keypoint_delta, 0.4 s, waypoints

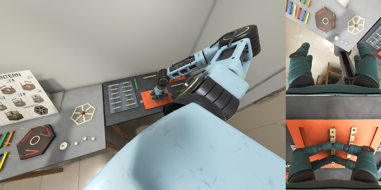R 117 612 380, 0 100 0, -96 0 -28, 0, tips 19 -9 109, 19 7 109, -19 5 108, -19 -8 107. L -520 250 77, 0 100 0, 69 0 73, 112, tips 19 66 131, 19 -66 131, -19 -66 131, -19 66 131. Base. Head -47 57. Camera 1430, 0 84 55, 100 0 0

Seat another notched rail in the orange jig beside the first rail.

R501504500495499499504499501t500503499i500496498m500498498r500502499 L500500500 B500500500 E500500
